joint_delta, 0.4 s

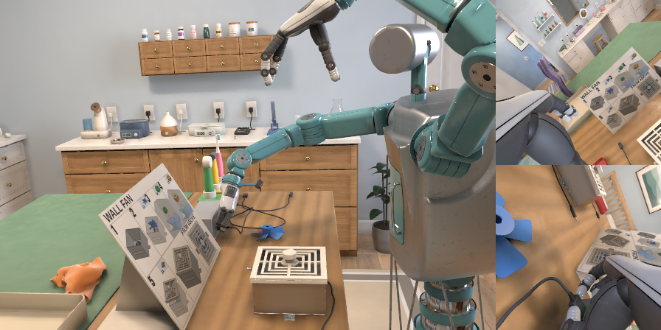R joints 92 25 -99 63 119 -41 -78, 645 -86 31, 35 3 -94, -4 100 1, 6, tips 18 31 107, 20 60 108, 7 45 63. L joints 23 128 32 92 124 -90 21, 375 377 516, 0 0 -100, -100 0 0, 96, tips 15 12 123, 21 -106 124, 4 -106 125. Torso joints 238. Base. Camera 348 1265 580, 14 -96 -25, -99 -14 -5

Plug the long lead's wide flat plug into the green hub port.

R494491510474504496484494t500517491i502483489m500500500 L498501500499500501500500 B500500500
